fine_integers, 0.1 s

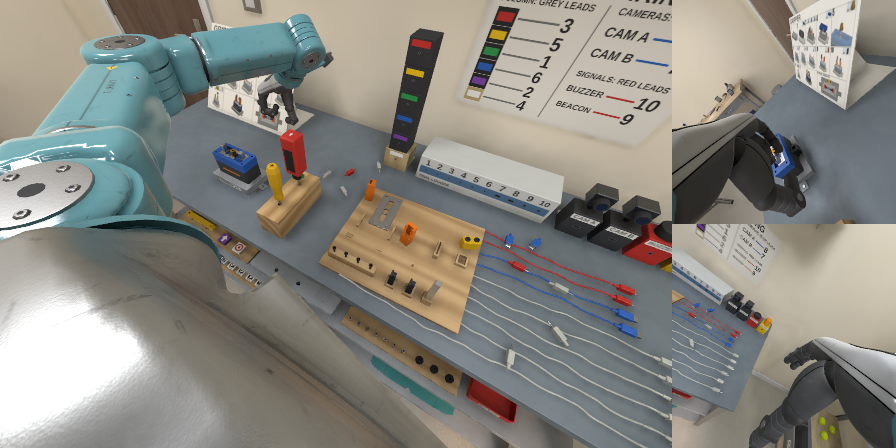R 369 -448 405, 0 0 -100, 100 0 0, 96, tips 15 -12 123, 21 106 124, 4 106 125. L 435 599 199, -2 1 -100, 26 -96 -1, 23, tips 17 -19 107, 17 -71 108, 7 -43 74. Base. Head 45 52. Camera 98 53 568, 43 43 -79, 71 -71 0
36926,-44847,40483,22216,22209,-19,9600,1504,-1203,12307,2122,10564,12425,404,10633,12533,43540,59874,19911,-31051,-4159,220,2269,1658,-1924,10664,1680,-7058,10755,657,-4328,7410,0,0,0,7854,9117

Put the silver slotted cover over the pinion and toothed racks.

36915,-44853,40493,22217,22213,-3,9600,1500,-1198,12309,2123,10560,12426,403,10630,12534,47705,56266,20036,-31092,-4310,152,1785,1661,-2274,10626,1677,-6789,10757,654,-4324,7377,1,2,0,7852,9117
